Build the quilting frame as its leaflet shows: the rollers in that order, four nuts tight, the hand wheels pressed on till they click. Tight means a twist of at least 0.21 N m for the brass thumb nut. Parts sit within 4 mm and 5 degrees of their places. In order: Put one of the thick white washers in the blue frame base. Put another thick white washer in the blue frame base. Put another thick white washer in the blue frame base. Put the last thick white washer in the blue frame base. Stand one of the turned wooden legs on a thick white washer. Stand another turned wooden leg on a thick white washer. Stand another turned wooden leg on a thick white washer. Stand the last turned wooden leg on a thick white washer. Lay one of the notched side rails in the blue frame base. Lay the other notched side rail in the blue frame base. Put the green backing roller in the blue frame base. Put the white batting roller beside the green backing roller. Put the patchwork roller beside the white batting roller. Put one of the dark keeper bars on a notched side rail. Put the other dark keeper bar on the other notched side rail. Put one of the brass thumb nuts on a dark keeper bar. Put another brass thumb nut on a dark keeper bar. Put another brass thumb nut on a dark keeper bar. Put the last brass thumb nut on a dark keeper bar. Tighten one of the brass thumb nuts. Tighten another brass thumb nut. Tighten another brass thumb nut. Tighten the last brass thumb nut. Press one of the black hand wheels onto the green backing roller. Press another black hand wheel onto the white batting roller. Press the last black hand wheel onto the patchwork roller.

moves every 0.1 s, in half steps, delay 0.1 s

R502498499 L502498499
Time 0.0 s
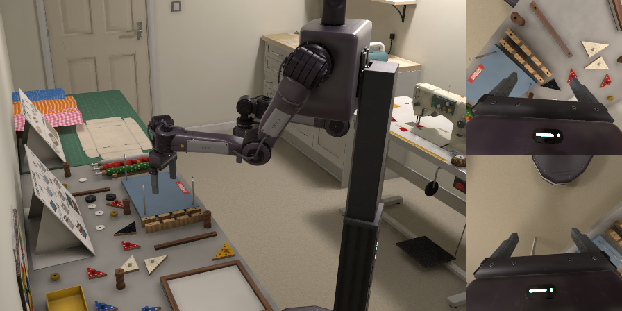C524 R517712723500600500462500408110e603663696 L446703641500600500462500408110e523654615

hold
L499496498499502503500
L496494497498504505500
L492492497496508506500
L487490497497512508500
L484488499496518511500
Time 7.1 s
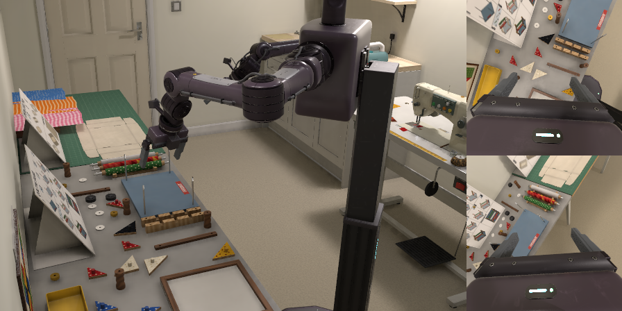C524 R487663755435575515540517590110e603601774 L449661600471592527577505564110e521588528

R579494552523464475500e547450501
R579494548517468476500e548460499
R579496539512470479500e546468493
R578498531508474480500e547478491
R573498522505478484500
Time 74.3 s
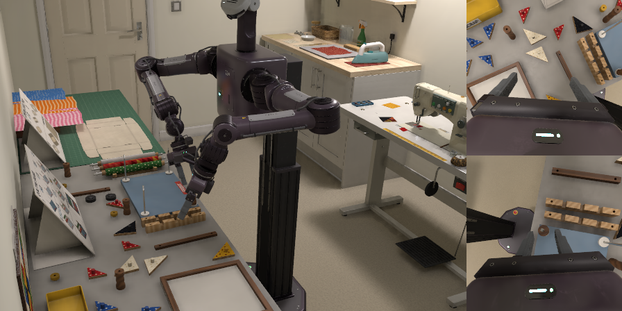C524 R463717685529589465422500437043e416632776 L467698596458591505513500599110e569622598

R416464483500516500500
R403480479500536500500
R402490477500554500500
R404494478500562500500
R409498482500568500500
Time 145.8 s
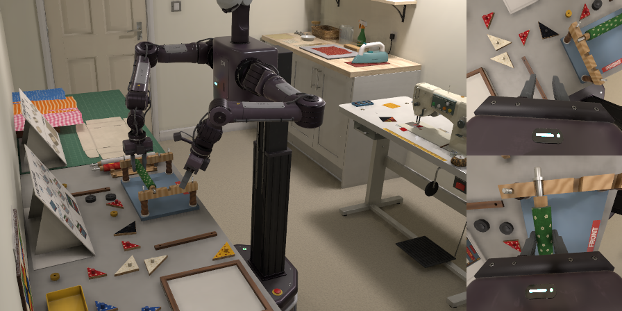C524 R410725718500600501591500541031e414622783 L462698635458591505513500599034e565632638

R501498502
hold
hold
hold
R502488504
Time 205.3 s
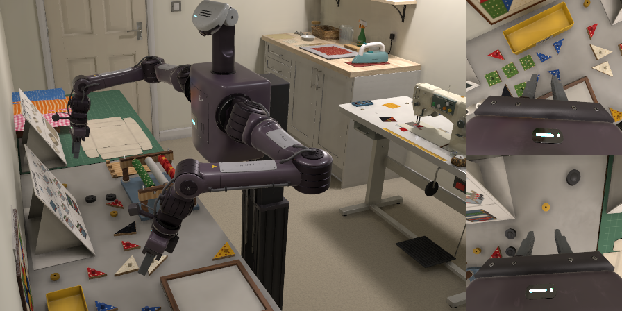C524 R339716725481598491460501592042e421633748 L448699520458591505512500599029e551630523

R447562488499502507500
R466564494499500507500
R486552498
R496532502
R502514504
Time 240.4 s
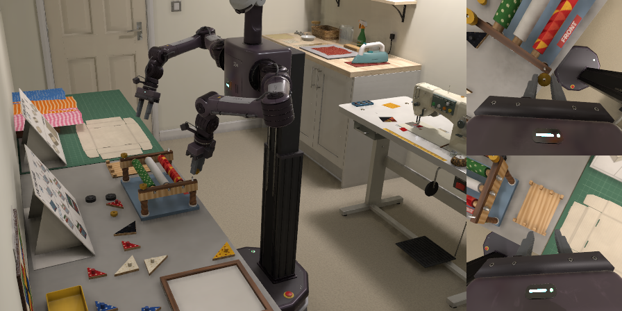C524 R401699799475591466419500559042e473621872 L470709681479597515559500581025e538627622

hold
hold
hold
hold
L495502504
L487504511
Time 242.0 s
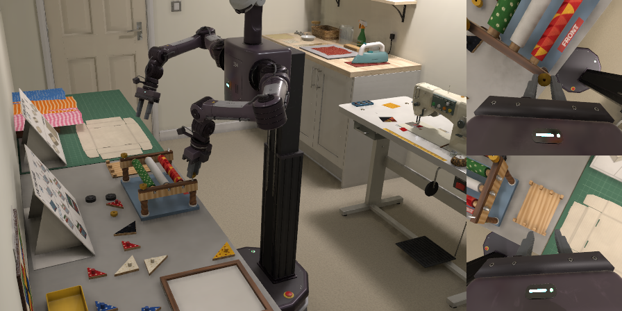C524 R401699799475591466419500559042e473621872 L466714683479597515559500581025e533629623

hold
hold
hold
L502504499
L502508499500500500517
hold
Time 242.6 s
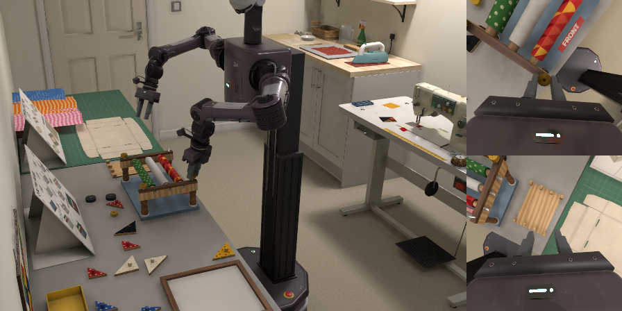C524 R401699799475591466419500559042e473621872 L466715683479597515559500581025e532630623

L502502499
hold
hold
hold
hold
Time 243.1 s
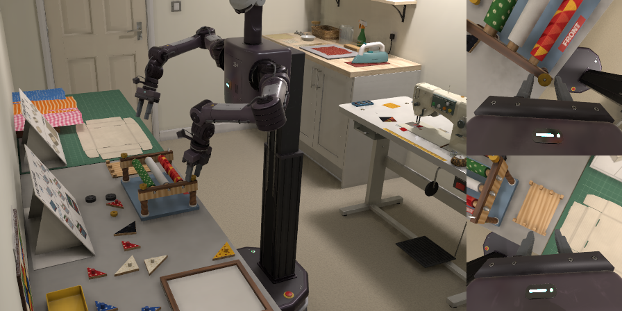C524 R401699799475591466419500559042e473621872 L466716683479597515559500581042e532630623

hold
L502486499
L494476496
L467474492
L438478488500498500500
L419484484500494500500
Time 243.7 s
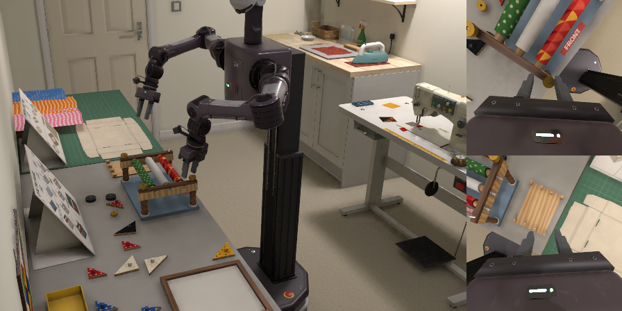C524 R401699799475591466419500559042e473621872 L459711682479597515559500581042e527628624

L412490483500492500500e435492516
L409494482501492502500e434488519
Re496512500 L409496482499492503500e434496524
L411498481498490501500e434500528
L410500480500490500500
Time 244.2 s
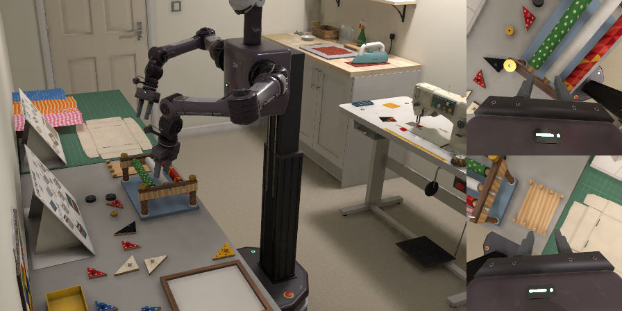C524 R401698799475591466419500559042e473622872 L432710677478597513552500586042e509626630

L410506480500490500500
L408508481499490503500
L411514481499490503500
L412524481501490502500
L418540482501490502500
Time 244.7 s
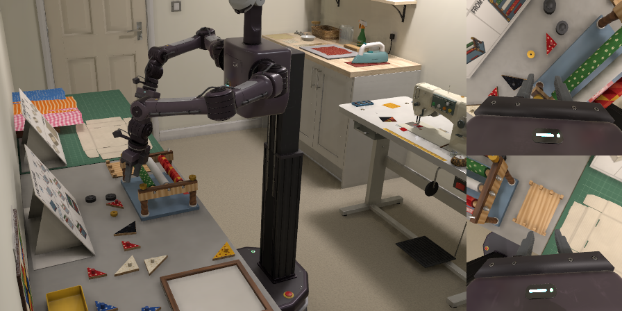C524 R401699799475591466419500559042e473622872 L406714672477597512543499590042e491628642

L428554484498492501500
L447566488498494501500
L469568491499494503500
L486554494
L498536496
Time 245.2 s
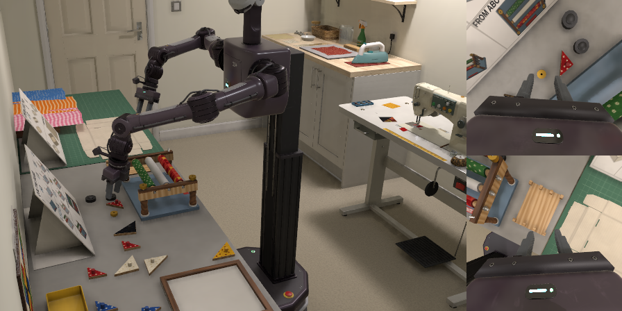C524 R401699799475591466419500559042e473622872 L392730669476597510538500593042e480637657

L504516498
L504504500
hold
hold
hold
hold
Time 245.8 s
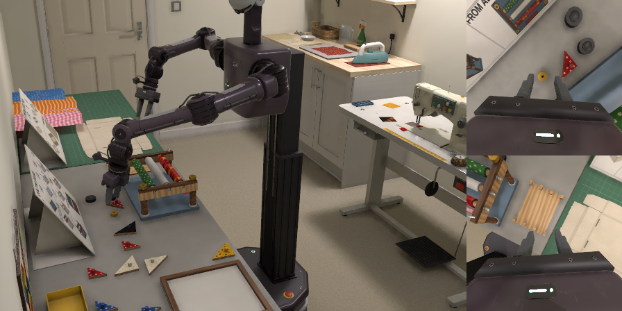C524 R401699799475591466419500559042e473622872 L392733669476597510538500593042e480639657

hold
L506496499
hold
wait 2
L504508498
L505520496
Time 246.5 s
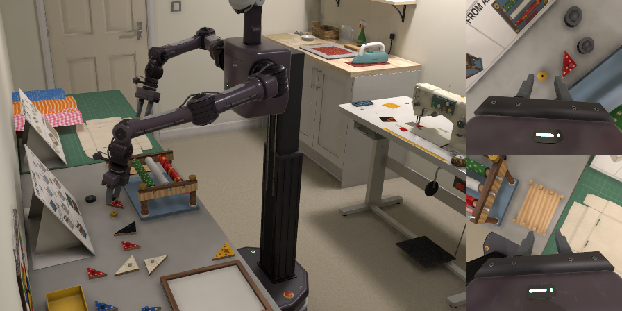C524 R401699799475591466419500559042e473622872 L393732669476597510538500593042e480639657

L506538495
L505548493
L505548493
L505540496
L506528499
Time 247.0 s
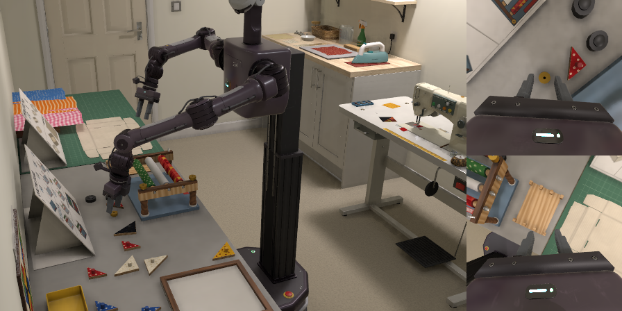C524 R401699799475591466419500559042e473622872 L393744667476597510538500593042e478646663

L504514500
L504506500
hold
hold
L504496500500500500460
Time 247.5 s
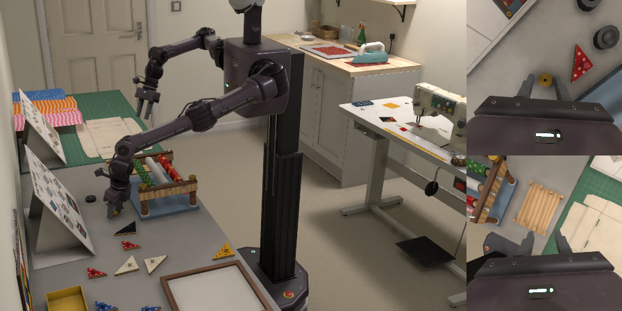C524 R401699799475591466419500559042e473622872 L393748667476597510538500593042e478647665

L504498500500498500460
L504500500500500500460
L504500500500500500500
L504498500500500500461
hold
hold
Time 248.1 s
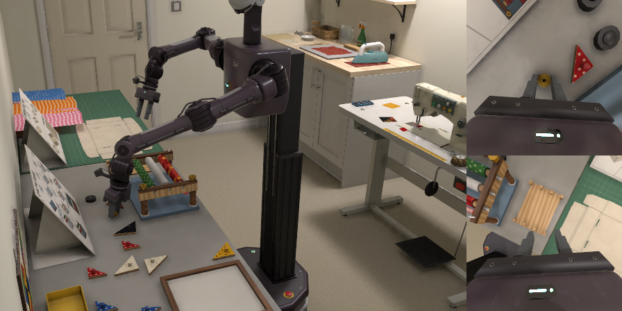C524 R401699799475591466419500559042e473622872 L393748667476597510538500593027e478648666

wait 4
L506484499
L506468499
L506444499
L507424501500502500500
L505410502500510500500
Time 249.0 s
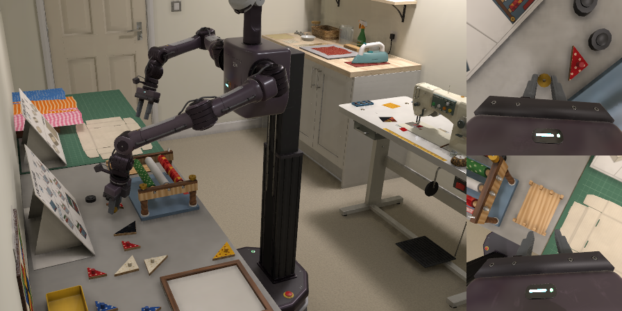C524 R401699799475591466419500559042e473622872 L393739667476597509538501593027e480641658

L508408507502516499500
L516418528502520499500
L526432549500524500500
L538452564500528500500
L544466572500530500500
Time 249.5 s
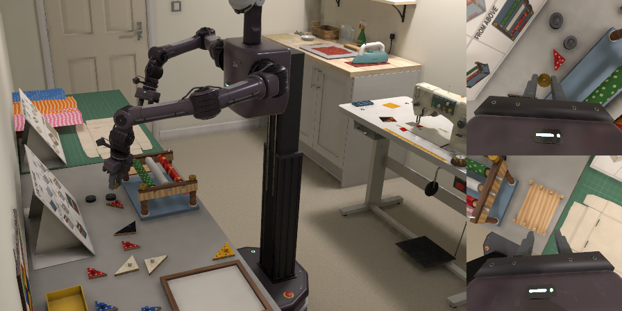C524 R401699799475591466419500559042e473622872 L397717675477597513554501584027e484629650

L548476575499530498500
L548480575502530499500
L545486574502530499500
L544488572502530499500
L544490572500530500500
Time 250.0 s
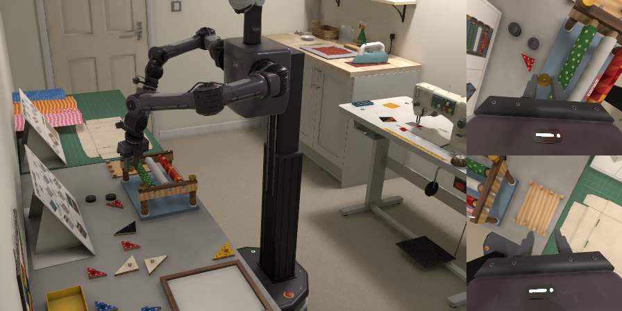C524 R401699799475591466419500559042e473622872 L409712696483597519576500565027e485626648

L542494573500530500500
L543494575500530500500
L547494577500530500500
L549494578500530500500
L552494579502528499500
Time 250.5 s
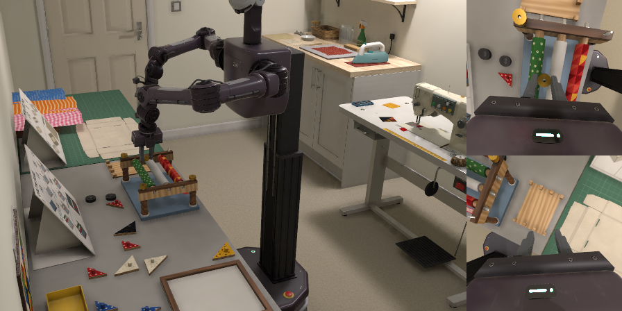C524 R401699799475591466419500559042e473622872 L421710718489597523592501540027e481626653

L552496579502526499500
L549498578500524500500
L542498573500518500500
L538498564502514499500
L528498549502510499500
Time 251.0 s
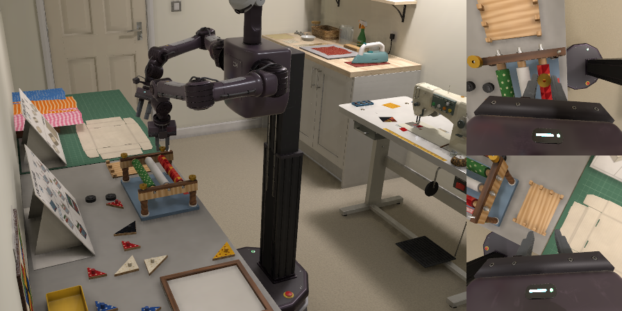C524 R401699799475591466419500559042e473622872 L434710739495597525598500519027e476626661

L520498532
L513498518
L510498511
hold
hold
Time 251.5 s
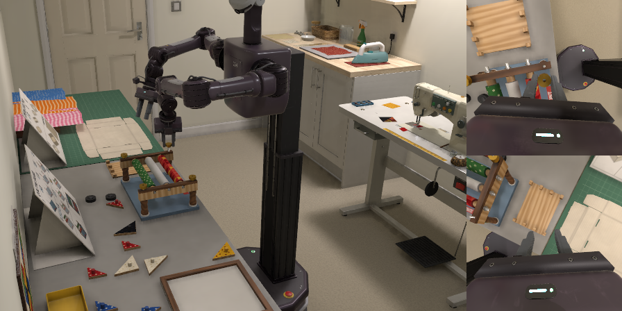C524 R401699799475591466419500559042e473622872 L438710746496597526599500516027e474627664

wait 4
L502498499
hold
hold
L500500509
L496502520498500501500
L495506527
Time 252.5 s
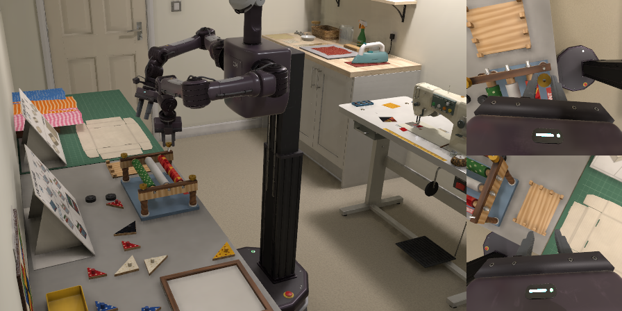C524 R401699799475591466419500559042e473622872 L437710749496597525599500516027e473627667

L494508525
L500508513
L501506502501500502500
L503506496
L503506496
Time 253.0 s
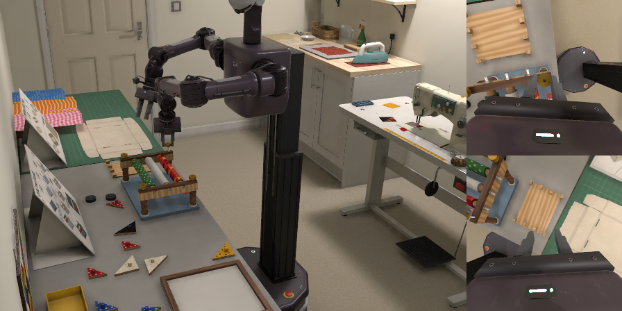C524 R401699799475591466419500559042e473622872 L436713752496597525599500516027e472628670

L502506499
L503506501
L502506499
L502508499
hold
